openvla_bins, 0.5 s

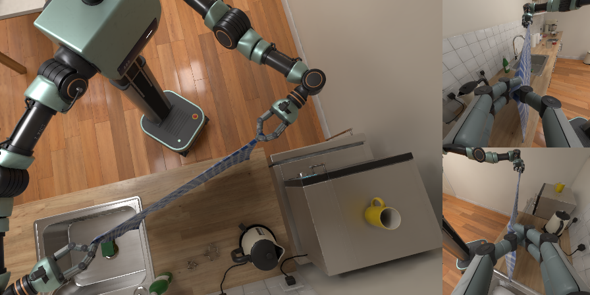R -387 297 708, 74 -43 52, 61 75 -26, 0, tips 0 5 141, 12 3 147, -12 5 147. L 128 -36 792, -68 71 20, -65 -70 30, 0, tips 0 2 144, 12 0 144, -12 -2 147. Camera 1225, 0 -17 -99

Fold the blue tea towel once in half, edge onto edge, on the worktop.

128 128 128 128 128 128 0 128 128 128 128 128 128 128 128 128 128 128 128 128 128 128 0 128 128 128 128 128 128 128 128 128
